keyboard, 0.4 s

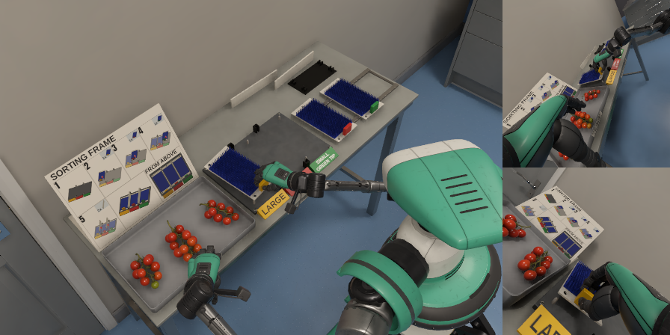R -25 1246 933, -38 87 30, -74 -49 46, 9, tips 15 37 123, 21 61 125, 4 60 124, -13 59 121, -28 59 109. L -148 1124 551, 1 98 17, -2 17 -98, 96, tips 15 12 123, 21 -106 124, 4 -106 125, -13 -107 122, -28 -104 102. Base. Camera 2189, -4 78 63, 100 5 0

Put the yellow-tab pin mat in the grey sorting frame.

R> f9 s2 k1 e5 j1 x9 middle 0 1 1 ring 1 1 0
